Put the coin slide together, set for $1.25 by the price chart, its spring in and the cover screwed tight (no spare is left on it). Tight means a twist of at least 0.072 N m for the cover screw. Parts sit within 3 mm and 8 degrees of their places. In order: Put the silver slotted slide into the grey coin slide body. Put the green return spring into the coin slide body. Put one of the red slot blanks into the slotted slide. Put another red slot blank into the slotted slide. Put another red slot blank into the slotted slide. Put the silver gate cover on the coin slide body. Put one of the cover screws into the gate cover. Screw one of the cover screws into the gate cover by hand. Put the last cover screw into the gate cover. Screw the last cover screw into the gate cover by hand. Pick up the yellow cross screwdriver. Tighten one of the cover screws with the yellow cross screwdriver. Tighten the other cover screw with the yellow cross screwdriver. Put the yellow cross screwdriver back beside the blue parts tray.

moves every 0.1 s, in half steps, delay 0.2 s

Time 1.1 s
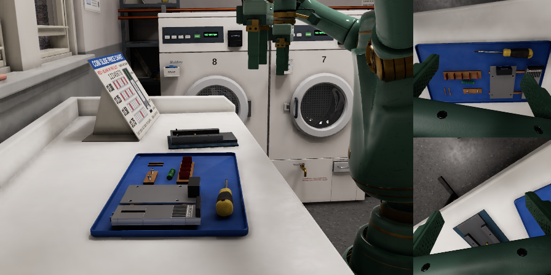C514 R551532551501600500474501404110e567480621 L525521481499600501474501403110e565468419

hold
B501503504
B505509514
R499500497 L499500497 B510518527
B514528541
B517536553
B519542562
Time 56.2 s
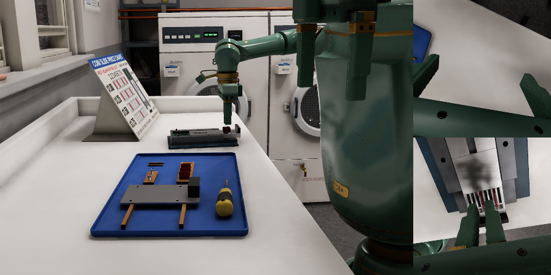C514 R514575582499600499488501599010e581511608 L535521384499600501526501403110e601468350

R469502416500504500500e428518504
R465502406500504500500
R467502407500504500500
R466500409499504502500
R466502409497504501500
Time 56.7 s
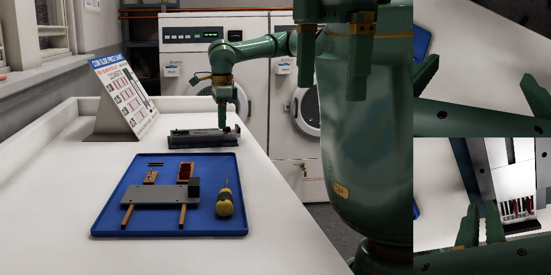C514 R508575567499600500490500600010e567514608 L535522384499600501526501403110e601469350

R464502408498504499500
R464502408500504500500e397506464
R467502407499504502500
R469502408499504502500
R469502408500504500500
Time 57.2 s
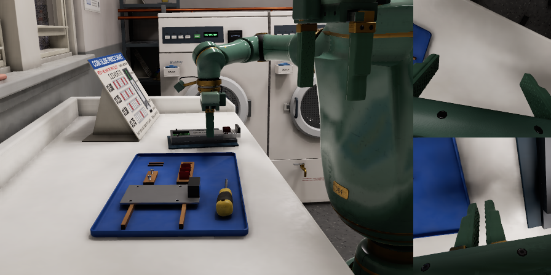C514 R499576543499600500494500600010e541516602 L535521384499600500526501403110e601469350

R464502408499504502500
R464502408499506502500
R467502407
R467500407497504501500
R475506424497504501500
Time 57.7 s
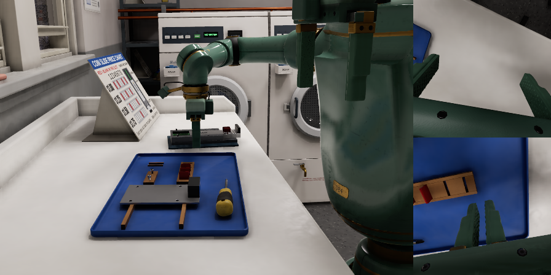C514 R490577519499600500498500600010e517518586 L535521384499600500526501403110e601468350

R489514455
R498518477
R500520486
R500516488
hold
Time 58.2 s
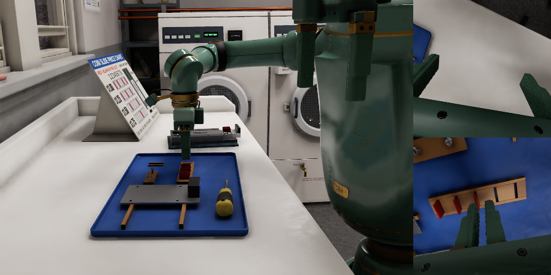C514 R485579503499600499501501600010e506521572 L535521384499600500526501403110e601468350

hold
hold
hold
R500504500
R500510500
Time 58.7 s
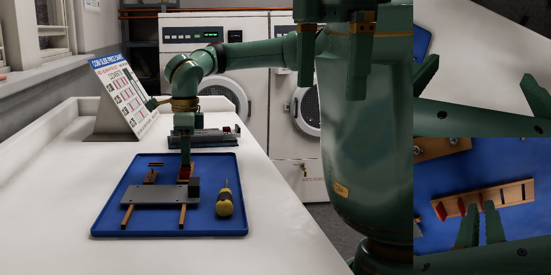C514 R485581502499600499501501600010e506522571 L535521384499600501526501403110e601468350

R500512500503500499500
R502512501
hold
hold
hold
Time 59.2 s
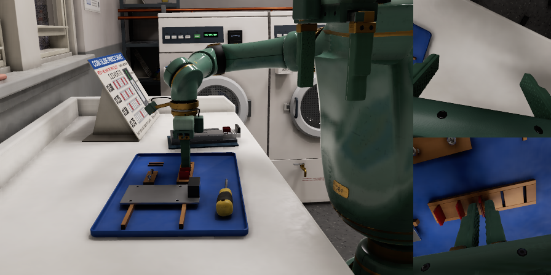C514 R485583502499600500501500600010e505523570 L535521384499600501526501403110e601468350

hold
R500500500500500500497
hold
R500500500500500500497
hold
hold
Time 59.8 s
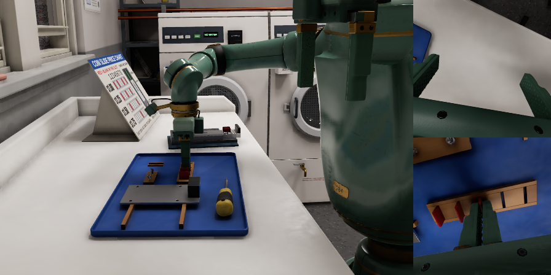C514 R485584502499600500501500600004e505524570 L535521384499600501526501403110e601468350

hold
R502494501
R502488501500500500504
R500486500
R499484502
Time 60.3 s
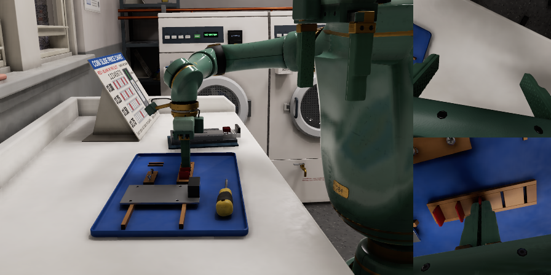C514 R485583502499600500501500600002e505523570 L535521384499600501526501403110e601468350

R500466507
R504448519
R518460550500498500500
R533484581500496500500
R541498598500494500500
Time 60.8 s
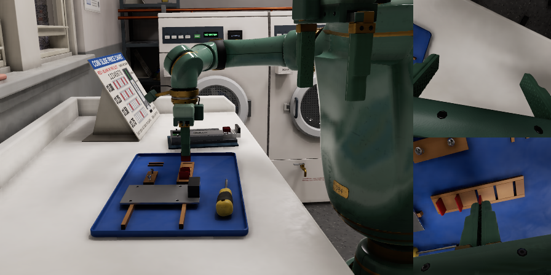C514 R485575504498600500501500600002e506520572 L535521384499600501526501403110e601468350

R541498598
R543498596501496498500
R544498598501494498500
R543498599501494498500
R541498598501494498500
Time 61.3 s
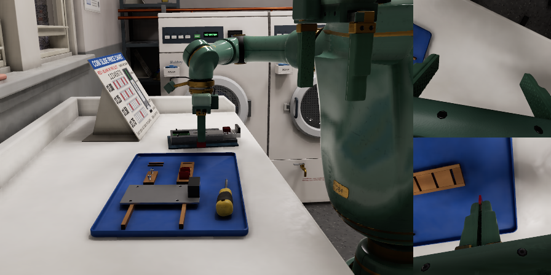C514 R496574529498600499496501600002e524517592 L535521384499600501526501403110e601469350

R540498597
R543496596501496498500
R541496598501494498500
R541498598e610496518
R541500598502496501500
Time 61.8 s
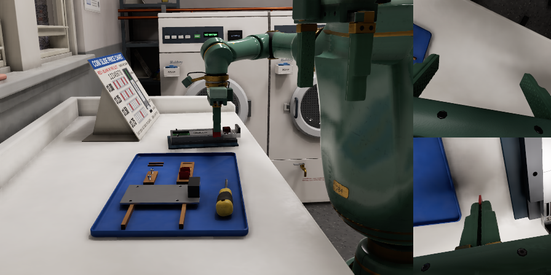C514 R506573554499600499492501600002e552515606 L535521384499600501526501403110e601469350

R539502591502494501500
R525506564
R509510534
R498514518
R499512513
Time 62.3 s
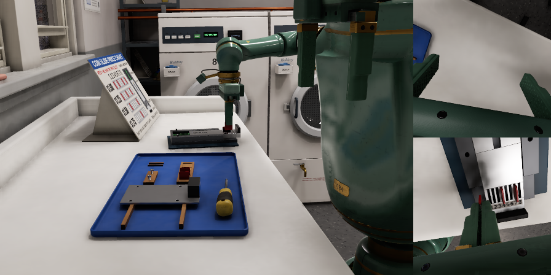C514 R515574575499600499488500599002e578513608 L535521384499600501526501403110e601468350

R499506509
hold
R500500500
hold
hold
hold
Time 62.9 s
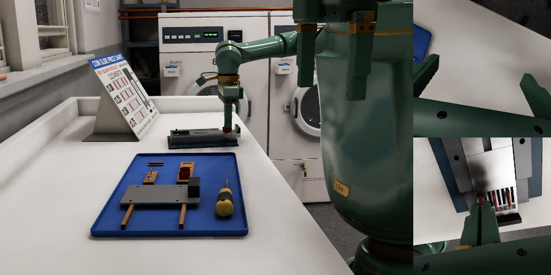C514 R514576577499600500488500599002e579513608 L535521384499600501526501403110e601468350

R500500500
R498504499498500499500
R500506500
R500506500
R503506499
hold
R500502500
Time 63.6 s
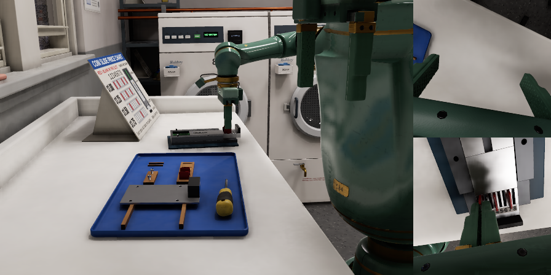C514 R514577577499600499488501599002e578513608 L535521384499600501526501403110e601468350

hold
hold
R502504501
R502510501
R502512501
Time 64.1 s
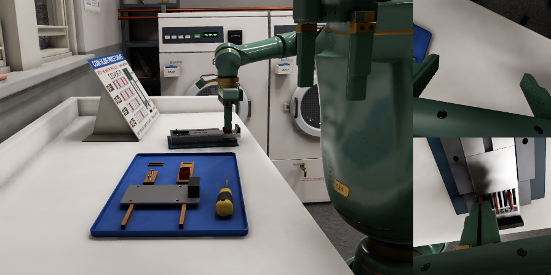C514 R514578577499600499488501599002e578513608 L535521384499600501526501403110e601468350

R501510498
hold
hold
R500500500
hold
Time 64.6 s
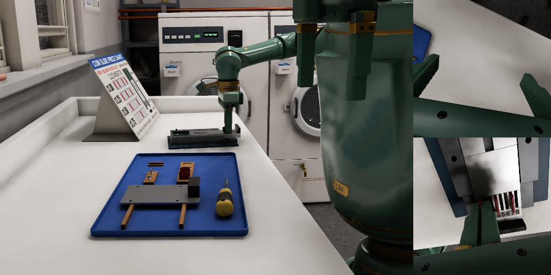C514 R515580577499600499488501599002e578513608 L535521384499600501526501403110e601468350

R500500500500500500514
R500498500500500500508
hold
hold
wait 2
R502494501
